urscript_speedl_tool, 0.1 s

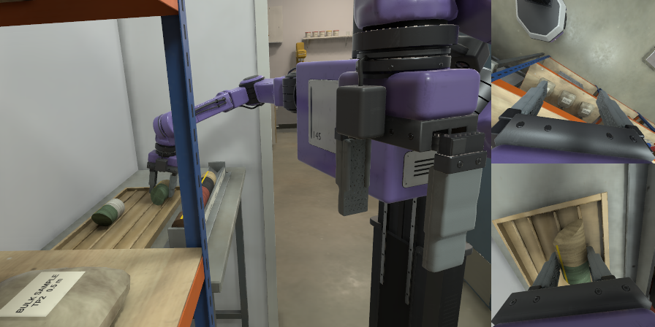R -283 366 1040, -22 98 2, 97 22 -9, 51. L 115 133 270, 0 100 0, 33 0 -94, 94. Base. Camera 403, -1 27 96, 100 5 0

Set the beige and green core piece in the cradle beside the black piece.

speedl(in_tool([-0.002, -0.001, -0.001, 0.34, -0.03, -0.03]), a=5) # right
rq_move(144) # right
speedl(in_tool([0.000, 0.000, 0.000, 0.00, 0.00, 0.00]), a=5) # left
rq_move(0) # left
set_base([0.000, 0.000, 0.00])
